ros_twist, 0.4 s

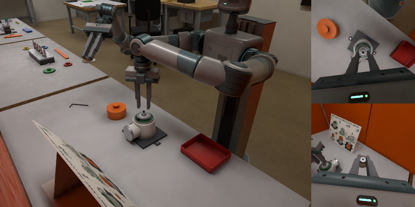R 794 -103 327, 62 56 -56, 67 -74 0, 22. L 648 123 154, 0 0 -100, -77 64 0, 30. Base. Camera 1019 852 665, -43 -73 -52, -86 51 0

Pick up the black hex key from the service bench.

right_twist: {linear: {x: 0.000, y: 0.000, z: 0.000}, angular: {x: 0.00, y: 0.00, z: 0.00}}
right_gripper: {position: 0.000}
left_twist: {linear: {x: 0.002, y: -0.003, z: 0.000}, angular: {x: 0.00, y: 0.00, z: 1.62}}
left_gripper: {position: 0.030}
cmd_vel: {linear: {x: 0.000, y: 0.000}, angular: {z: 0.000}}
